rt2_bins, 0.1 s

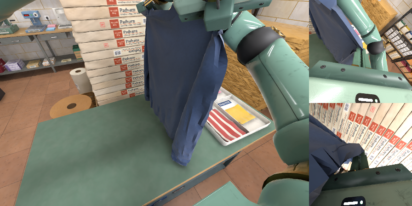R 721 -283 1428, 94 0 -33, 26 64 72, 3. L 317 -273 1432, 46 -72 -53, -74 -64 22, 3. Base. Head -25 42. Camera 113 -36 1479, 67 -31 -67, -42 -91 0

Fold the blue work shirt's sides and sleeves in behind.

0 128 137 120 129 129 130 251 129 136 120 130 132 127 252 128 128 128 128 128
